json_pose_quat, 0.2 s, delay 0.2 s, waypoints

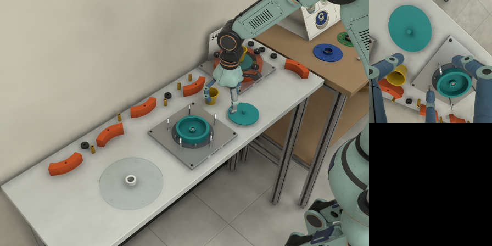R 446 103 948, 0 0 -100, 5 100 0, 92, tips 0 -59 147, 43 25 147, -46 27 147. Base. Camera -85 1023 1932, 42 -55 -72, -79 -61 1
{"arm": {"position": [0.446, 0.103, 0.948], "rotation": [0.002, 0.024, 1.000, 0.002], "gripper": 0.092, "thumb": [0.000, -0.059, 0.147], "index": [0.043, 0.025, 0.147], "middle": [-0.046, 0.027, 0.147]}, "base": [0.000, 0.000, 0.000]}

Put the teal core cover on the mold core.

{"arm": {"position": [0.425, 0.049, 0.918], "rotation": [-0.001, 0.025, 1.000, 0.002], "gripper": 0.060, "thumb": [0.000, -0.045, 0.147], "index": [0.026, 0.015, 0.133], "middle": [-0.030, 0.017, 0.135]}}
